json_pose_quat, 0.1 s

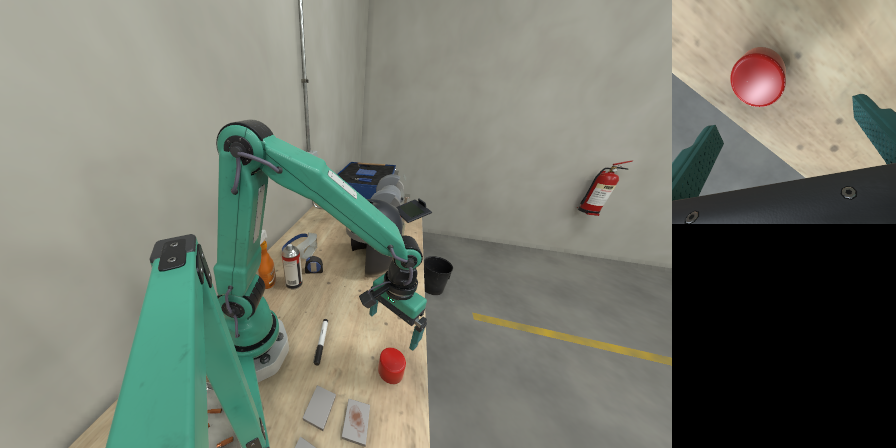R 308 -181 134, 0 0 -100, -23 97 0, 110. Camera 22 -439 614, 40 78 -48, 89 -46 0
{"arm": {"position": [0.308, -0.181, 0.134], "rotation": [0.000, 0.117, -0.993, 0.000], "gripper": 0.110}}

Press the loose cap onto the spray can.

{"arm": {"position": [0.301, -0.202, 0.105], "rotation": [0.000, 0.130, -0.992, 0.000]}}
